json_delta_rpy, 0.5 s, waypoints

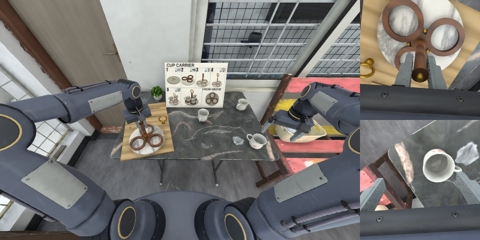R 373 -455 436, 0 0 -100, 42 91 0, 110. L 436 190 416, 1 0 -100, -45 89 -1, 20. Base. Head 0 48. Camera 51 -1 896, 67 0 -75, 0 -100 0

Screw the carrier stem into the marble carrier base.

{"right": {"position": {"x": -0.3, "y": 0.3, "z": -0.2}}, "left": {"position": {"x": -0.3, "y": 0.2, "z": 1.2}, "rotation": {"roll": 0.5, "pitch": 0.4, "yaw": -63.3}, "grip": 0.00}, "base": {"forward": 0.0, "left": 0.8, "turn_left": 0.0}, "head": {"pan": 0.1, "tilt": 0.0}}
